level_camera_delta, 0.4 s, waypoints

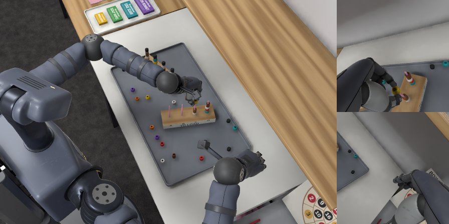R 208 1049 434, 0 100 0, 73 0 68, 96, tips 15 -12 123, 21 106 124, 4 106 125, -13 107 122, -28 104 102. L 93 1169 768, 15 98 -11, -59 0 -81, 6, tips 14 -32 125, 15 -62 125, 7 -44 67, -10 -41 60, -22 -40 54. Camera 1301, 0 85 52, 100 1 0

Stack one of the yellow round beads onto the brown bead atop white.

L500532499500500500494t500498500i500501500m500500500r500500500l501500501
